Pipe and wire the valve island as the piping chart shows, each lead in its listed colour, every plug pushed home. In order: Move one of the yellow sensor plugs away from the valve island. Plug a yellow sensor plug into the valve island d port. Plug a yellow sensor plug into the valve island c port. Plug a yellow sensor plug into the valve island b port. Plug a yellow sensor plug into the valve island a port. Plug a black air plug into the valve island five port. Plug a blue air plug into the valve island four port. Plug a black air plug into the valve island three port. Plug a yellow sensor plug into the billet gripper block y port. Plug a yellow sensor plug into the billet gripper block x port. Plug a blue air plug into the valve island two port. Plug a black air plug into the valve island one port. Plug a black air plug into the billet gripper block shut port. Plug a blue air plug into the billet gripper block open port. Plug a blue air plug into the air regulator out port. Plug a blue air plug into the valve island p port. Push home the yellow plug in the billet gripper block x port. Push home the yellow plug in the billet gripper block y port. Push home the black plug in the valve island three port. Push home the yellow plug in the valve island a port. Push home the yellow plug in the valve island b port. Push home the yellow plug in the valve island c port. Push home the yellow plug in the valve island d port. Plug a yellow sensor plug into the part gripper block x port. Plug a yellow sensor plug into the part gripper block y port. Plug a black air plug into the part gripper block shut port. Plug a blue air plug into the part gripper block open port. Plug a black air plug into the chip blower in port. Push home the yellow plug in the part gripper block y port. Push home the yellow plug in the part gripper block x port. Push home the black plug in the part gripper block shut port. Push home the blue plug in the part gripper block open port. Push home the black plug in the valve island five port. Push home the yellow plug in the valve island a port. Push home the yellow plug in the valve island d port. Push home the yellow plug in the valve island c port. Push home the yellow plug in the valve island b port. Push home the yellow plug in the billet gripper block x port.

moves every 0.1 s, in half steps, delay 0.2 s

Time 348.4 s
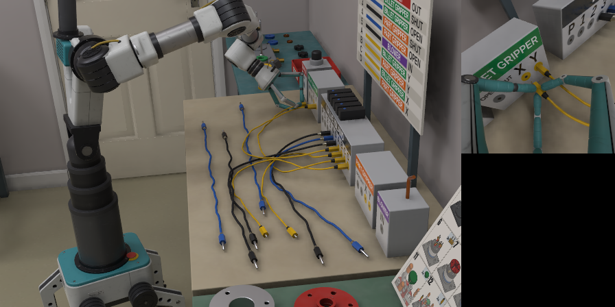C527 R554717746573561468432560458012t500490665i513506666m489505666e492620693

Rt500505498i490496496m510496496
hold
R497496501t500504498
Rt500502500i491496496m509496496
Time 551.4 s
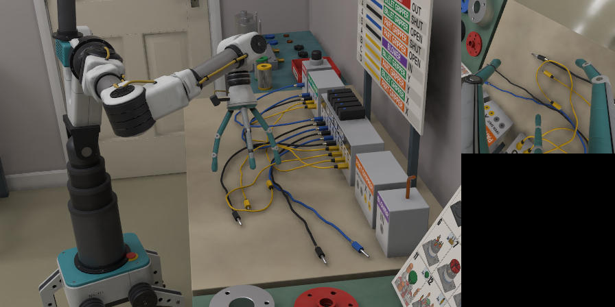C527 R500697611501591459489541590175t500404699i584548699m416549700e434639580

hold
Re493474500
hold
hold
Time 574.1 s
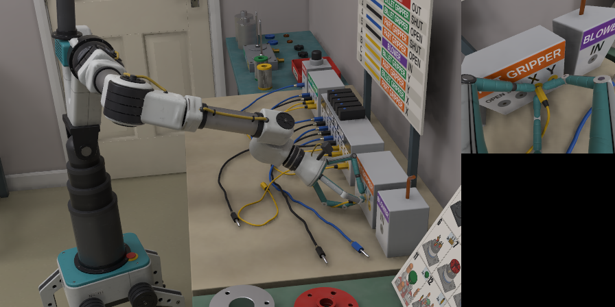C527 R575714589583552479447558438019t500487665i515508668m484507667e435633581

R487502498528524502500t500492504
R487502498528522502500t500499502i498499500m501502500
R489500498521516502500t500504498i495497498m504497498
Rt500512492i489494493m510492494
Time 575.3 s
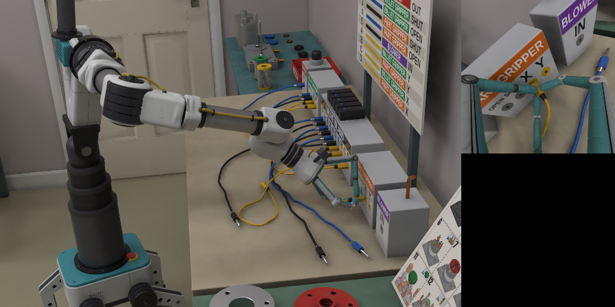C527 R572716588578558476438569463009t500492663i510505667m487505667e434633580

Rt500505499i488494493m513495494
Rm512495494
Rt500504499i489495493
Rt500504499i490495493m511496494
Rt500503500i490495494m511496495
Ri491496494m510497495
Ri491496495
Rt500504500i490495494m511496495
Rt500507497i485492490m516493491
R500498500t500508497
R500496500
Rt500507497i485492491
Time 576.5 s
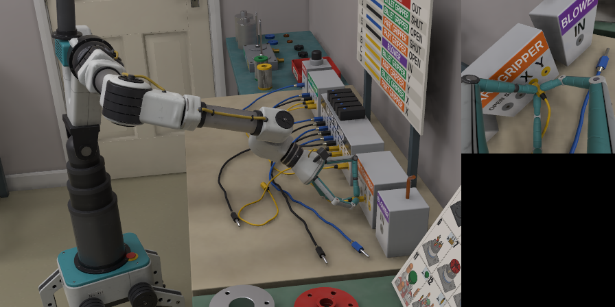C527 R572715588578558476438569463009t500492663i510505668m487505667e434633580

R498494499
hold
Ri486493491m515493492
hold
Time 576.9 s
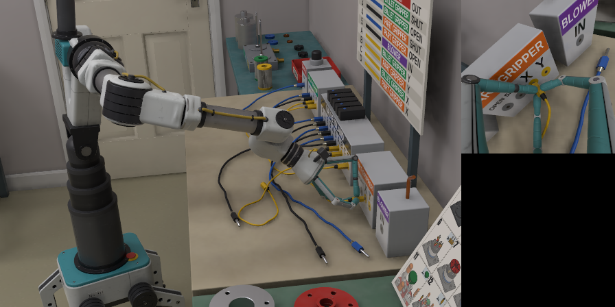C527 R572715588578558476437569463009t500493663i510505668m487505667e434633580

Rt500505498i487493491m515494492
Rt500505499i487493492
Rt500504499i487494492m514494492
Ri488494492
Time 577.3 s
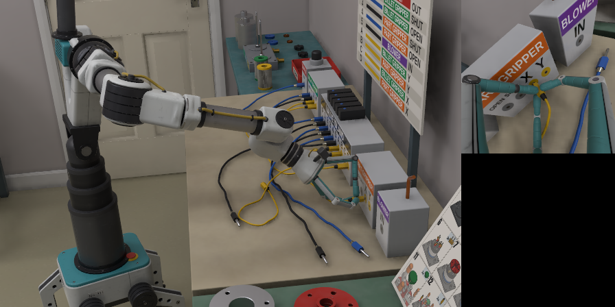C527 R572715588578558476437569463008t500494663i510505668m487505668e434633580

Ri488494493m514495493
Rt500503500i489495493m513495493
R500496500
hold
R501494498t500502500i489495494m512495494
Ri490495494
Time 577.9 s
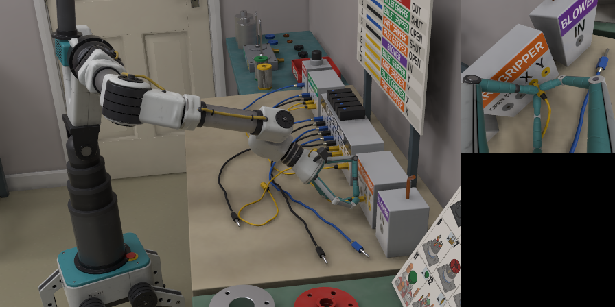C527 R572715588578558476437569463008t500494663i510505668m487505668e434633580

hold
R501492498i490496494m511496494
Rt500501501
Ri491496495m511496495
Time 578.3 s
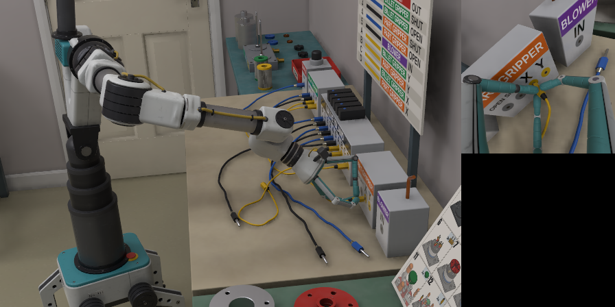C527 R572715588578558476437569463008t500494663i510504668m487505668e434633580

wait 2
Rt500505497i486493491m516493491
Rt500511493i478489485m524488485
R503496499t500514490i475487481m527486481
R504494501
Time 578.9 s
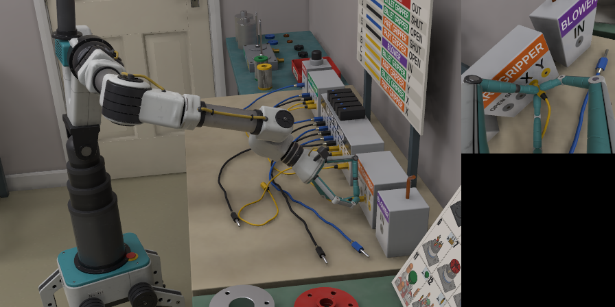C527 R572715588578558476437569463008t500494664i510504668m487506668e434633580

R506494502t500512493
R509492501t500509496
R511490502t500507498
R512490503
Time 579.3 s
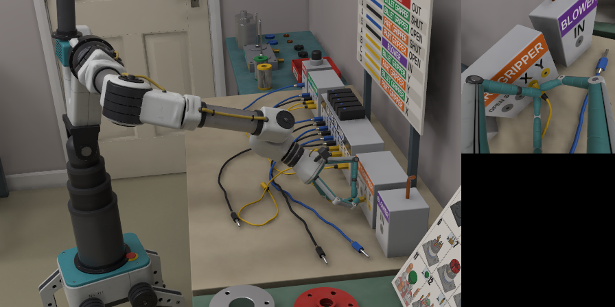C527 R572715588578558476437568463005t500501657i510505668m486506668e434633580

R514490504
R514490504
R514490504
hold
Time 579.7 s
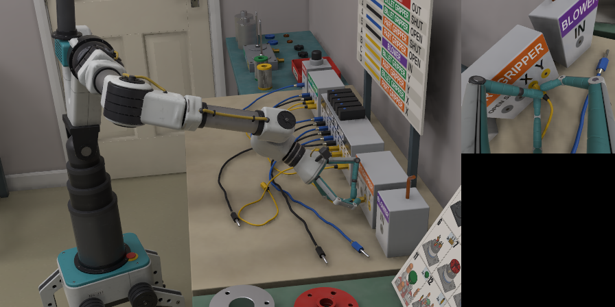C527 R573715588577559475437568463007t500504656i510505668m486506668e435634581

hold
Rt500502502i474486481m529485481
hold
hold
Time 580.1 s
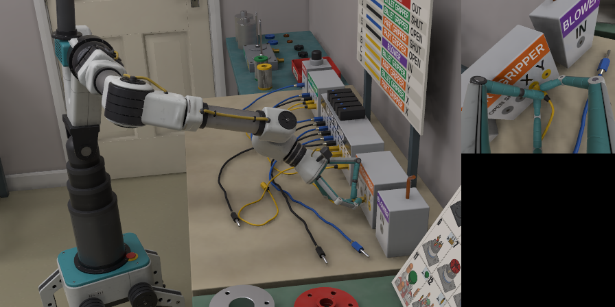C527 R573715588577559475437568463008t500506654i510505668m486506668e435634581

hold
R505492503t500502502i474486480m529486480
R502492504t500498505i479489485m524489485
R499494502t500490509i491496493m513495493
Rt500481512i502502498m502502498
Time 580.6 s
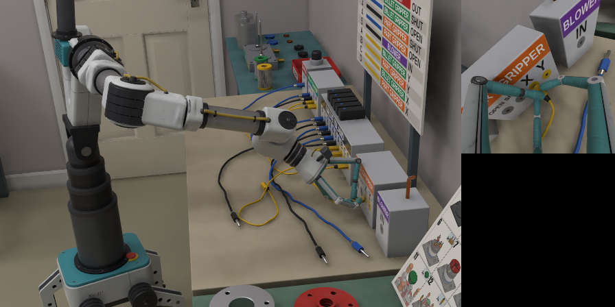C527 R573715588577558476437568463008t500506654i510504669m486505669e435634581

R499494502t500479513i504504498m501503498
Rt500483508m501503498
Rt500495502i503503500
Rt500499500i500501500m502502499
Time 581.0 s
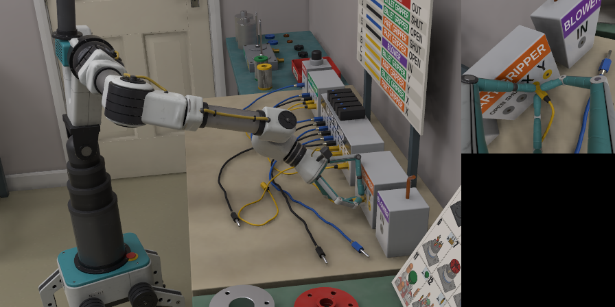C527 R574715588578558476437569463016t500486667i512507667m486507668e435634581

Rt500498500i501501500m500503499
R496498502m501504499
R492502502t500497500m501504499
R484506502499500502500i501500500
R480508501
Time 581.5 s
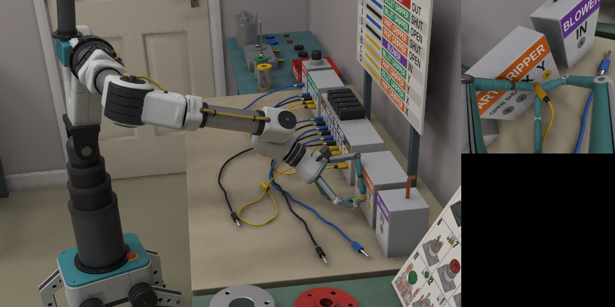C527 R573715588578558476438569463021t500483667i514509667m484508667e435634581

R481506499t500501500
R484504502m501500500
R491500503502500501500
R493500503m500499500
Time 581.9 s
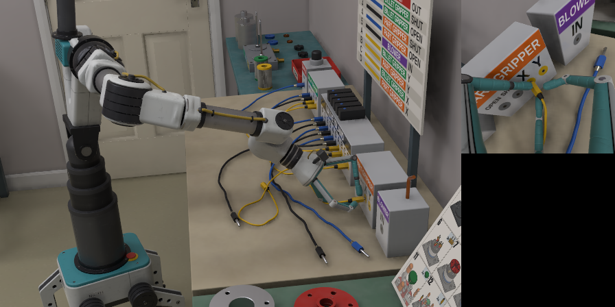C527 R571717587577558476437568463023t500482667i515509667m486511667e434633580

Rm499499501
R496498502
Rt500501500m498500501
R496498502498500499500
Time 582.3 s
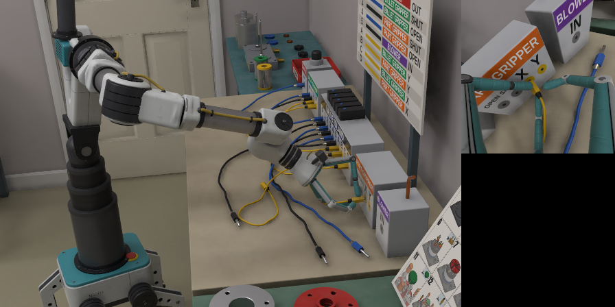C527 R570717587577559476436568464022t500482668i515509667m486509667e433632580

hold
hold
Rt500502500
hold
hold
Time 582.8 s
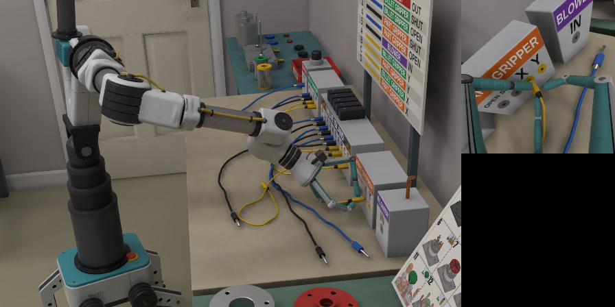C527 R570717588577559476436568463022t500482668i515509667m485508667e433632580

R498496503
Ri498499500m501499500
R497494505t500503498i497498499m503498499
R497492505t500505497i495497497m505497497
R497490505m505498498
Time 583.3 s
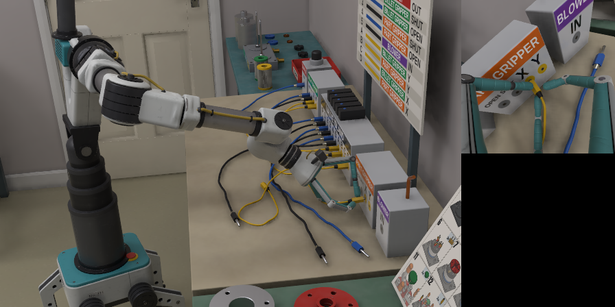C527 R570717588577559476436568463020t500483668i514508667m486508667e433632580

Rt500504499i496498499m504498498
R496492502t500504499i497498499m505497498
R497492501t500504499i496497499m506497498
R497492501t500505498i495497498m507496497
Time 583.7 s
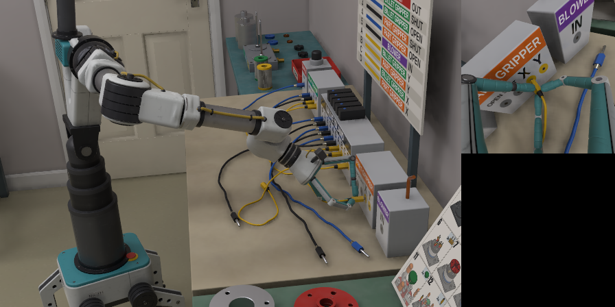C527 R570716588577559476436568463013t500487666i510506666m489507666e433632580

Rt500503499i496498499m505497498
R500494500t500502500i497498499m504497498
Rt500503500m505496498
Rt500503499i496497498m506496497
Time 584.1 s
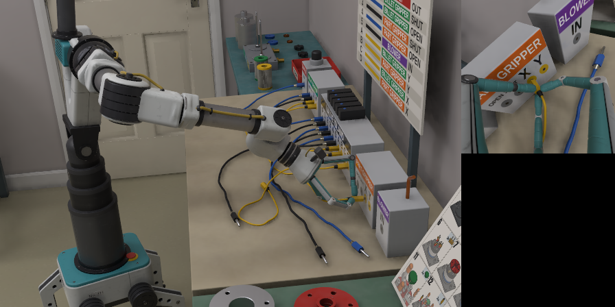C527 R570716588577559476436568463011t500489665i510506666m489507667e433632580

Rt500504498i494497497m507495496
Rt500503499i495497498m506495497
Rt500504499m507495497
Rt500504498i494496497m508494496
Rt500505497
Rt500506497i492495496m509493495
Ri492495495m510493495
R499496497t500507497i491494495m511492494
Rt500507496i491494494m512492493
R502496494t500508496i490493494
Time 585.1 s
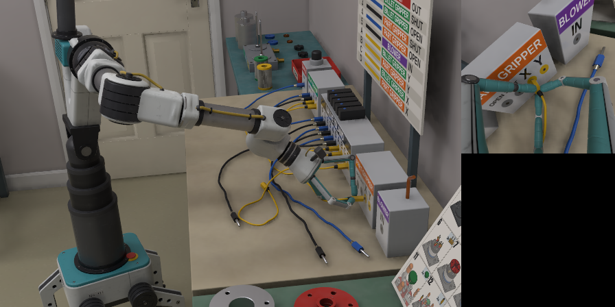C527 R570715588577559476437568463010t500490665i509506666m489508667e433632580

R503498492m513492493
hold
R503498492
Ri490494494
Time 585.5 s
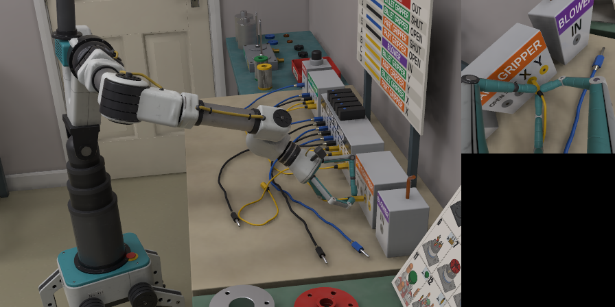C527 R570715588577559476437568463009t500491665i509506666m489508667e433632580

hold
hold
Rt500509496i488493493m514490492
R505500496t500511494i486491490m517489490
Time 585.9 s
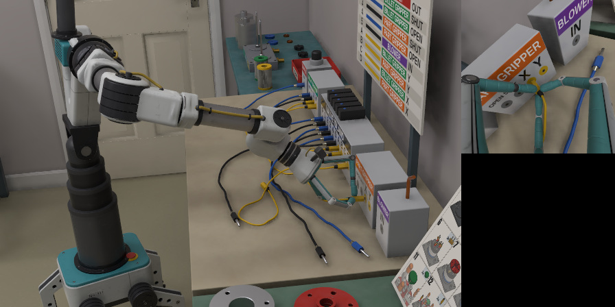C527 R570715588577559476437568463009t500491665i509506666m489508667e433632580

R508500496i485491490
R511500495
R512500496
R514498497
R517498497m518487489
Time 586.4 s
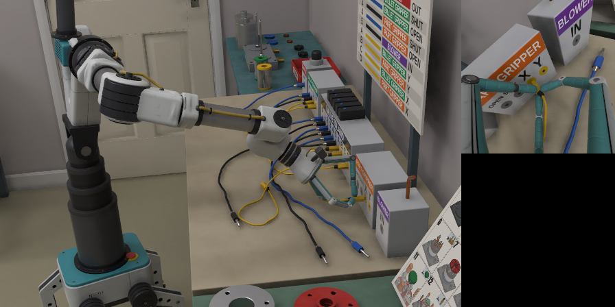C527 R570715588577559476437568463009t500492664i509506666m489509667e433632580

R515500496
R514500497
R514498497i484489490
hold
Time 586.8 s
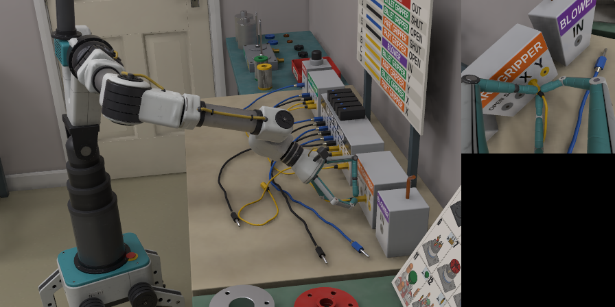C527 R571715588577559476437568463009t500493663i509507666m489509667e434633580

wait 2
R514498497t500511495i483488488m520485487
Ri482488488
R516498498
R518500498
R520500499
hold
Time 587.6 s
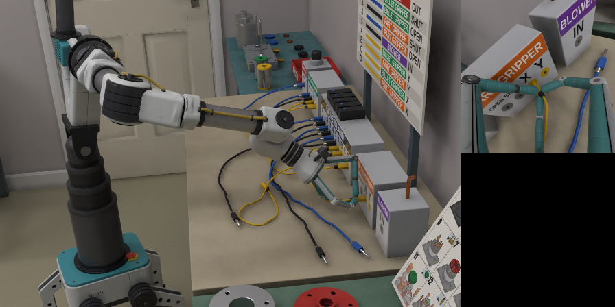C527 R572715588577559476437568463009t500494662i509508666m489510666e435633580

hold
Rt500510495i481486487m521484487
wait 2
Rt500512493i479485485m523482485
Rm524482484
hold
R517498499
R512498501
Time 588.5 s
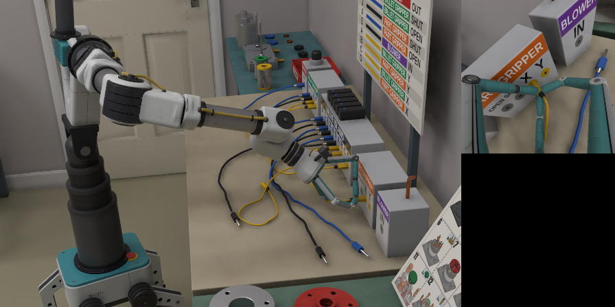C527 R572715588577559476436568463009t500495661i509508666m489511666e435634581

R504498501
R500498500
R497498501
R496498499
R496498499
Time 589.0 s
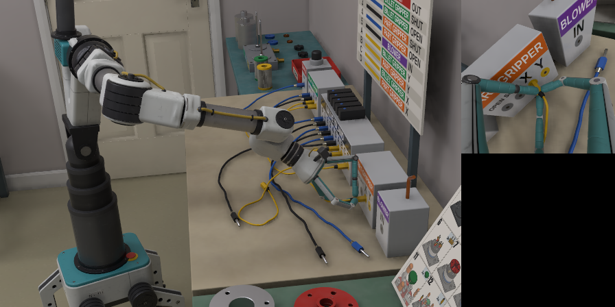C527 R572715588577559476437568463008t500495661i509507666m489510666e434633580

hold
hold
Rt500512495i479487485m523484484
Rt500510496i481488487m521485486
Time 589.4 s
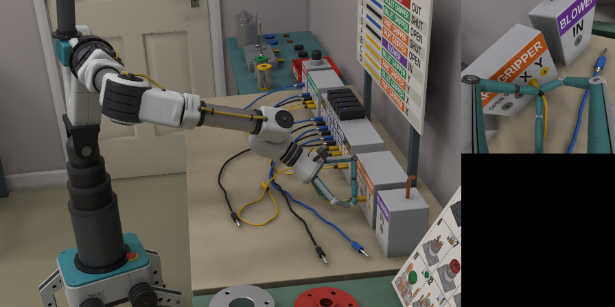C527 R571715588577559476437568463008t500494661i509506667m489509667e434632580

Rt500509496i482489487m520486486
R497496501t500505499i487492491m515489490
R494494501t500496503i497498497m504495496e498506499
R479486503t500490505i505502500m497500499e486498496
R462474506t500491505i504502500m498500499
R440452508t500488504i510506501m494504499
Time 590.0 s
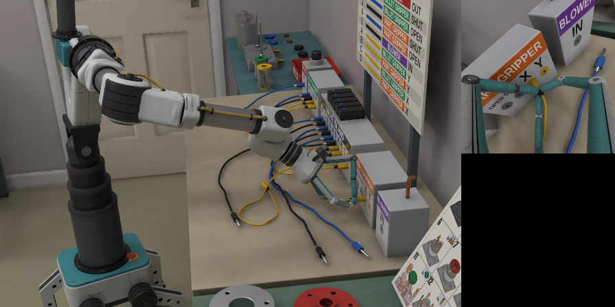C527 R571715588577559476437568463008t500493662i509505667m489508668e433632580

R425438508t500494501i506504501m495504499
R430438508i503502500m494504500
R445448507
R468468505m500500501
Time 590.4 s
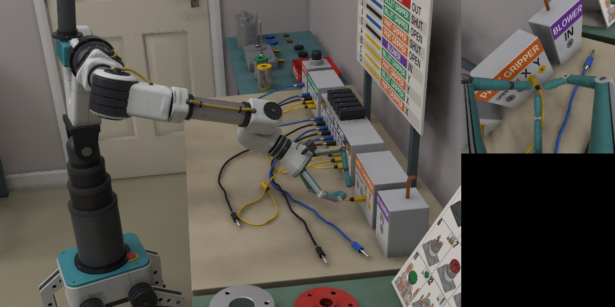C527 R563709588577559475437568463026t500480668i517510667m484509667e426627579

Rm502499500
Rm502499500
hold
hold
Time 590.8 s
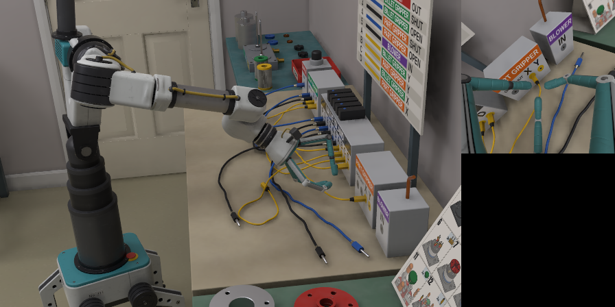C527 R556702589577559475437568463028t500480667i517510667m481511668e419621579

R489492502
R480486501t500497500i503502500m498501500
R467480502499494502500m497502500
R461478505498488503500m498501500
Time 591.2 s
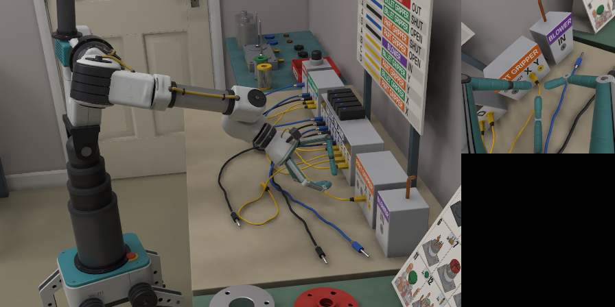C527 R555702589577559476436568463027t500480667i517510667m482510667e419621578

R457482510496480507500t500494500i505503500m494503500
R457486517494472506500t500497500i502501500m498501500
R463490519493470507500t500493503i506504503m494504503
R468494522494468508500t500493510i507504510m493504510e505428532
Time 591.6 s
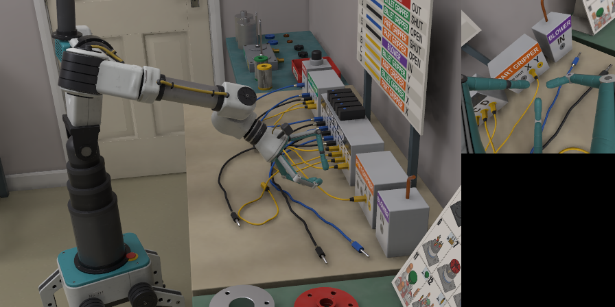C527 R549699590577560480438566457039t500474668i522513667m478513668e413615579

R476494518494470506500t500497500i503502500m497502500e504450522
R481492514494472506500t500495511i505503511m495503511e486496500
R481494511493474503500t500496517i502501516m498501516e462546477
R477498516494474506500t500497508i503501508m497501508e444594458
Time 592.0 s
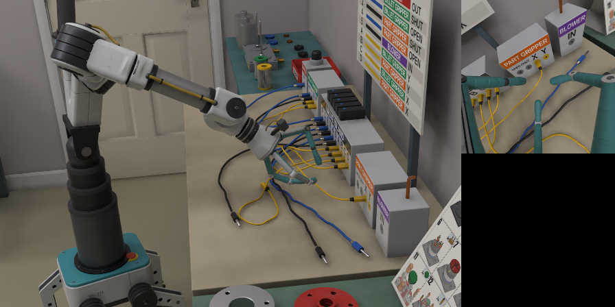C527 R544699594577563492444561444051t500468672i527516672m473516672e411603584

R476500525494468506500t500495513i504502514m496502514e437622451
R474496528493462507500i504502509m496502509e444618458
R473496530492458509500t500495511i508505513m492505513
R471494529492458509500t500498506i501501506m499501506
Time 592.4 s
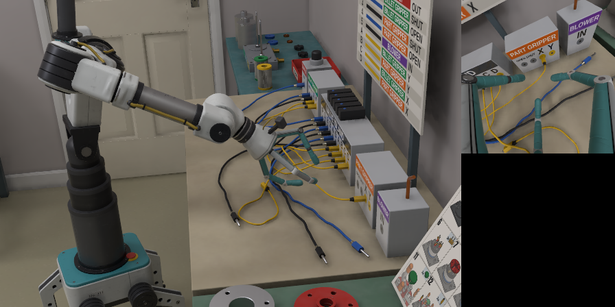C527 R540699597575566502452556432066t500461691i534520690m466519690e404611580

R471496526490458508500t500494504i505503504m495503504
R469496525489460505500t500489502i508504501m492504501
R469496525488460504500t500487500i511506500m490506500
R469498525488460504500t500491500
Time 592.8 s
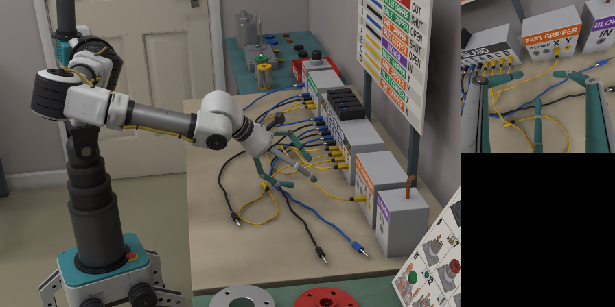C527 R535699603569570516468550419078t500455700i539523700m460523700e397625576

R470498523489458502500
R468500522487458501500
R468500522487460501500
R468498522487460501500
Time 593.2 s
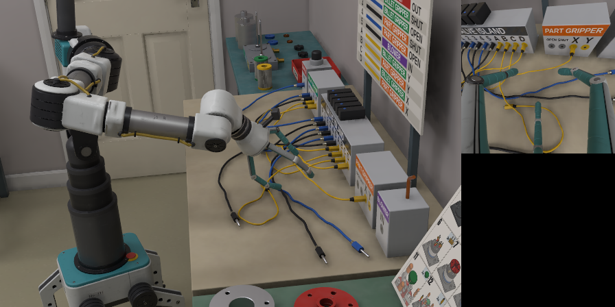C527 R529700608563573528488544411100t500443700i549528699m452528699e396631575

R470498523487460501500
R470498523487460501500
R470500523487460501500
R470500523487460501500
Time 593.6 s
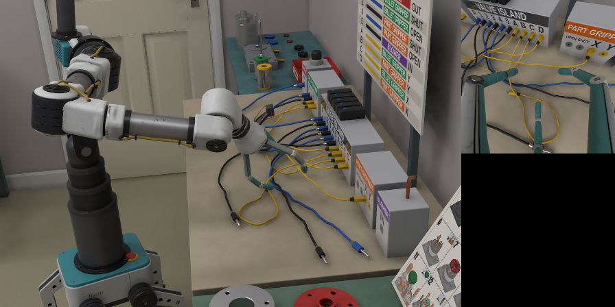C527 R523700612555576536511536407100t500443700i549528699m452528699e395634575

R472498520488464499500
R476498518490470501500
R481498514493478500500e513512499
R486498510494484501500
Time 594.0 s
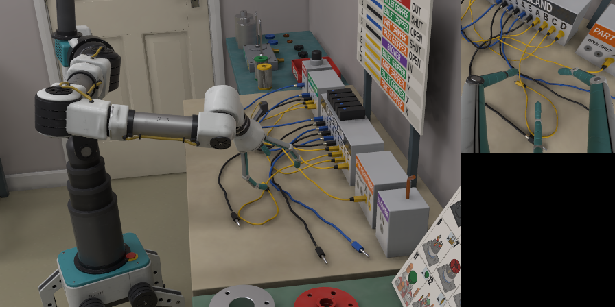C527 R517701616546579542532529410100t500443700i549528699m452528699e397635574

hold
hold
hold
hold
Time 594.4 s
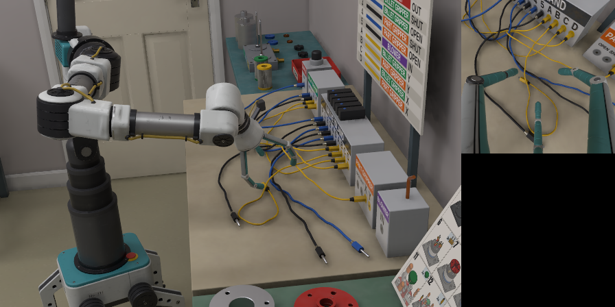C527 R515701617541580543540527412100t500443700i549528699m452528699e398636574

hold
R499508504
R501522506
R504540508
R506550509
R503550509
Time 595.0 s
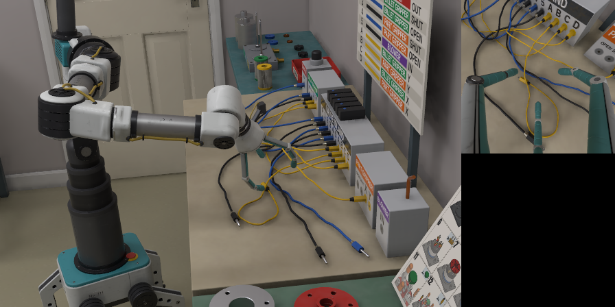C527 R515704618541580543540527412100t500443700i549528699m452528699e399636574

R501544510
R497532512
R494524516
R492514523
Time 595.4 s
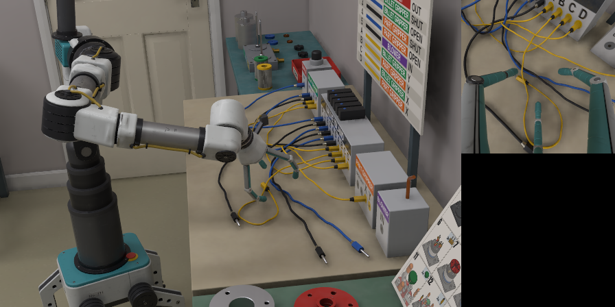C527 R516713619541580543540527412100t500443700i549528699m452528699e401637574

R491506532
R488500540
R485500543m497500501
R484500545
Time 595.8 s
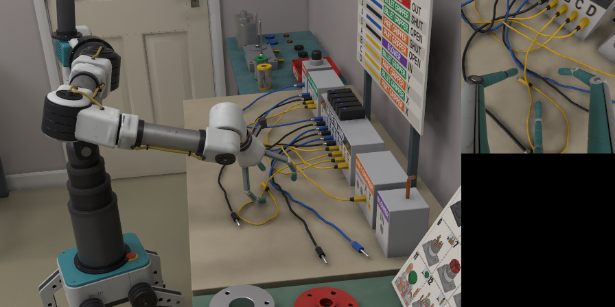C527 R515715623541580543540527412099t500443700i549528699m454528699e401637574

R482500545m495501501e500504500
R480500544
R476500547m494501500
R473500547m493501500
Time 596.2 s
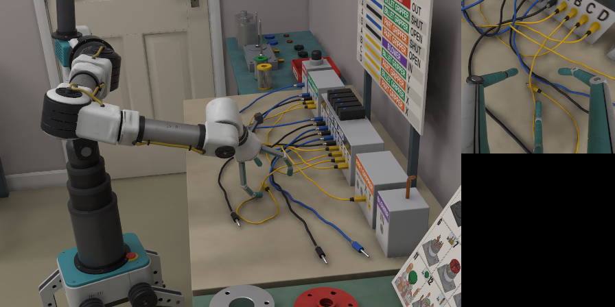C527 R513715631541580543540526412098t500443700i549528699m455527700e401636574

R474500550m492501500
R472500549
R474500550m491501500
R474500550
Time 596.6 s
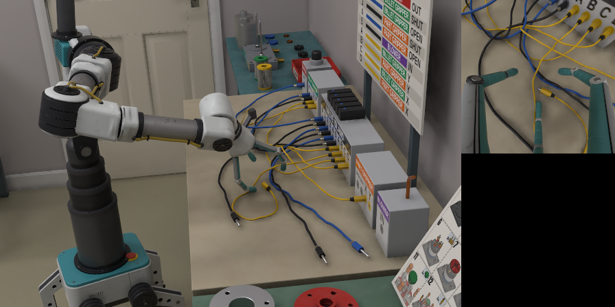C527 R509715638541580543540526412099t500443700i549528699m454528699e400635574

R475500551m491502500
R479500553
R479500553e510504499
R479502556m492501501
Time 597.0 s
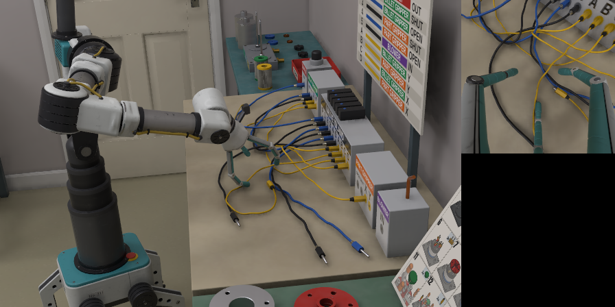C527 R505715646541580543540526412100t500443700i549528699m452528699e400633575

R482500553
R483500544
R488498533
R493492514m492500501
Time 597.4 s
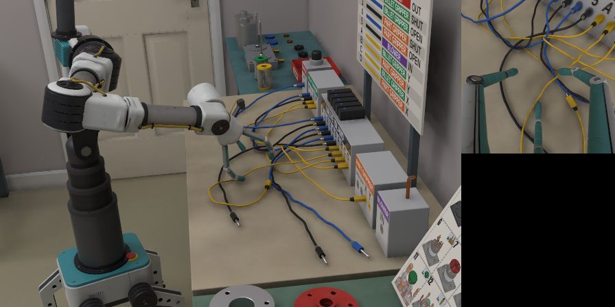C527 R502715655541580543540526412100t500443700i549528699m451529699e402632575

R498482499
R503466485
R507452478m499500500
R508450481m506500499
